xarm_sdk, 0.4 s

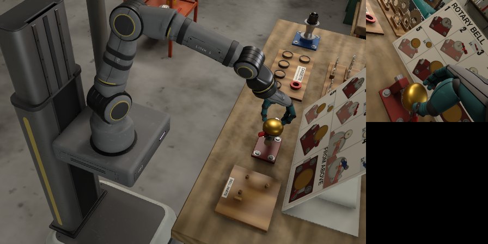R 515 127 121, -2 -1 -100, 94 35 -2, 40, tips 12 13 105, 18 66 106, 3 65 105. Base. Camera 561 -701 855, -26 67 -70, 92 40 4
arm.set_servo_cartesian([515.0, 126.6, 121.2, -178.8, 0.4, 110.7])
arm.set_gripper_position(420)
arm.move_thumb(12.4, 13.4, 104.8)
arm.move_index(17.6, 66.3, 105.7)
arm.move_middle(3.3, 65.5, 105.1)
base.move(0.0, 0.0, 0.0)

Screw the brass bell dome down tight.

arm.set_servo_cartesian([516.2, 126.8, 124.9, -179.4, -0.2, 169.9])
arm.set_gripper_position(422)
arm.move_thumb(12.5, 13.1, 104.8)
arm.move_index(17.6, 66.2, 105.8)
arm.move_middle(3.3, 65.7, 105.9)
base.move(0.1, -0.1, 0.0)
